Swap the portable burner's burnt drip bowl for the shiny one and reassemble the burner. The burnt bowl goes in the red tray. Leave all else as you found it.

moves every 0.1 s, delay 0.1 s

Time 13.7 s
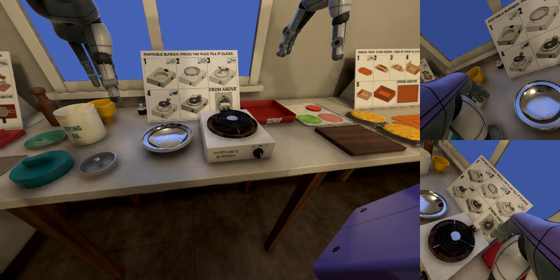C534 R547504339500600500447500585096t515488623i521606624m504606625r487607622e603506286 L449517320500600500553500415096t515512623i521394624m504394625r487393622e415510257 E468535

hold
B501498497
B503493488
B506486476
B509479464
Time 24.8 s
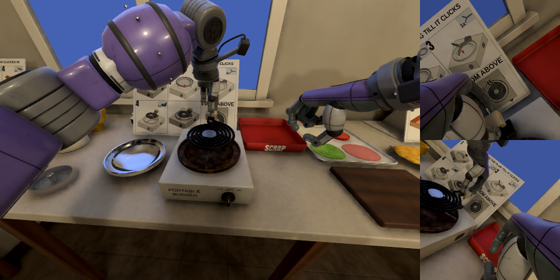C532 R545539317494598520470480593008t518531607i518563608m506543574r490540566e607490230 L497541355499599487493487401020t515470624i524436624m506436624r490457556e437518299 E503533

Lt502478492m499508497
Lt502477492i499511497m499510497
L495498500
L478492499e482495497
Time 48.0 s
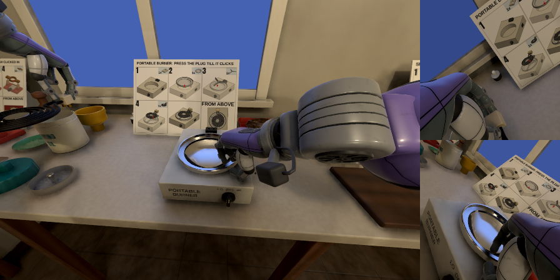C532 R507559311490598517447481583007t518531606i518563608m506543573r490540565e599526271 L395526347499599486493486401019t515470624i523436625m506436624r490457556e387518271 E503533

hold
Lt501477492
R502499501t499499501
R506485508
R512473517500500500500e503486494
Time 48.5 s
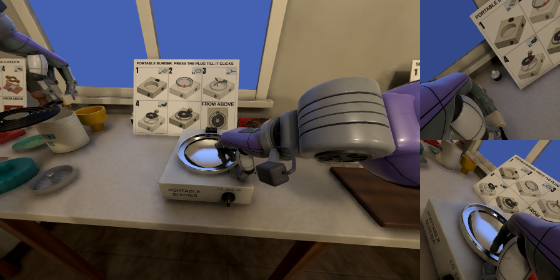C532 R507558312490598516447481583008t517530606i518563608m506543574r490540566e599525270 L395526347499599486493486401019t515470624i523436625m506436624r490457556e387518271 E503533

R519477527499501500500e506490492
R526490536499502500500t500501500e507499492
R531497541
R533498542500502500500
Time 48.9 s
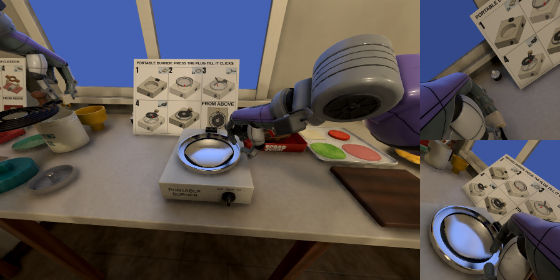C532 R516550324491598515449482584008t517530607i518563608m506543574r490540566e602523267 L395526347499599486493486401019t514470624i523436625m506436624r490457556e387518271 E503533

R532499542
R531501542500502499500
R532502543500502499500
R531501542500502500500e495502506
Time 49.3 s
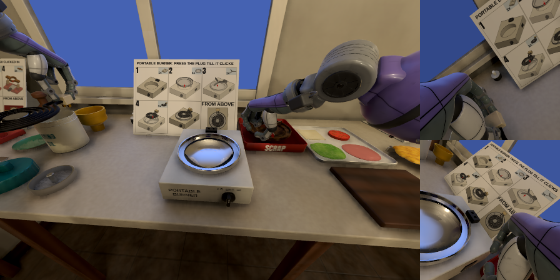C532 R529550341491599515450483585008t517530607i518563608m506543574r490540566e602526268 L395526347499599486493486401019t514470624i523436625m506436624r490457556e387518271 E503533

R532501544500502500500e491499510
R532499544500502499500
R532498544500502499500
R531499542500502500500
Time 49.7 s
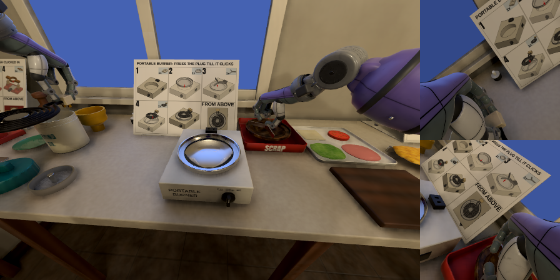C532 R543550360492599514452484586008t517530607i518563608m506543574r490540566e597526273 L395526347499599486493486401019t514470624i523436625m506436624r490457556e387518271 E503533

R529503539500502500500
R525510535501502499500
R517519524
R510524512
